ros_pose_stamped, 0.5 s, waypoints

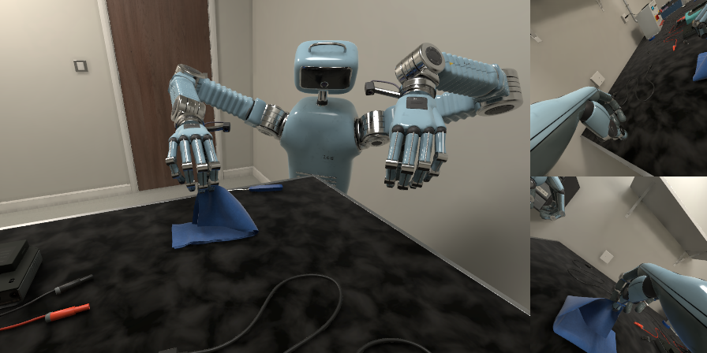R 686 -113 99, 32 24 -92, 74 55 40, 0, tips 16 82 124, 25 92 127, 7 94 128, -11 90 122, -28 93 106. L 590 230 133, 0 0 -100, -100 0 0, 20, tips 16 -71 126, 25 -107 127, 6 -108 127, -12 -108 122, -28 -111 106. Camera 1134 183 334, -86 -33 -38, -36 93 1
right_pose: {position: {x: 0.6861, y: -0.1127, z: 0.0985}, orientation: {x: 0.440, y: 0.875, z: 0.184, w: 0.090}}
right_gripper: {position: 0.0000}
right_thumb: {thumb_x: 0.0157, thumb_y: 0.0818, thumb_z: 0.1241}
right_index: {index_x: 0.0251, index_y: 0.0921, index_z: 0.1271}
right_middle: {middle_x: 0.0069, middle_y: 0.0938, middle_z: 0.1276}
right_ring: {ring_x: -0.0111, ring_y: 0.0905, ring_z: 0.1222}
right_little: {little_x: -0.0278, little_y: 0.0931, little_z: 0.1059}
left_pose: {position: {x: 0.5896, y: 0.2296, z: 0.1327}, orientation: {x: -0.706, y: 0.708, z: -0.001, w: 0.002}}
left_gripper: {position: 0.0201}
left_thumb: {thumb_x: 0.0160, thumb_y: -0.0707, thumb_z: 0.1263}
left_index: {index_x: 0.0251, index_y: -0.1070, index_z: 0.1271}
left_middle: {middle_x: 0.0063, middle_y: -0.1075, middle_z: 0.1270}
left_ring: {ring_x: -0.0116, ring_y: -0.1076, ring_z: 0.1224}
left_little: {little_x: -0.0277, little_y: -0.1107, little_z: 0.1062}

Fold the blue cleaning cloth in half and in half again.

right_pose: {position: {x: 0.7322, y: -0.1179, z: 0.0967}, orientation: {x: 0.431, y: 0.874, z: 0.204, w: 0.097}}
right_thumb: {thumb_x: 0.0175, thumb_y: 0.0926, thumb_z: 0.1202}
right_index: {index_x: 0.0231, index_y: 0.0845, index_z: 0.1241}
right_middle: {middle_x: 0.0064, middle_y: 0.0889, middle_z: 0.1254}
right_ring: {ring_x: -0.0111, ring_y: 0.0912, ring_z: 0.1222}
right_little: {little_x: -0.0277, little_y: 0.0938, little_z: 0.1058}
left_pose: {position: {x: 0.5898, y: 0.2293, z: 0.1324}, orientation: {x: -0.706, y: 0.708, z: -0.001, w: 0.002}}
left_gripper: {position: 0.0199}
left_thumb: {thumb_x: 0.0160, thumb_y: -0.0703, thumb_z: 0.1258}
left_index: {index_x: 0.0251, index_y: -0.1069, index_z: 0.1271}
left_middle: {middle_x: 0.0063, middle_y: -0.1076, middle_z: 0.1268}
left_ring: {ring_x: -0.0116, ring_y: -0.1078, ring_z: 0.1224}
left_little: {little_x: -0.0270, little_y: -0.1109, little_z: 0.1059}
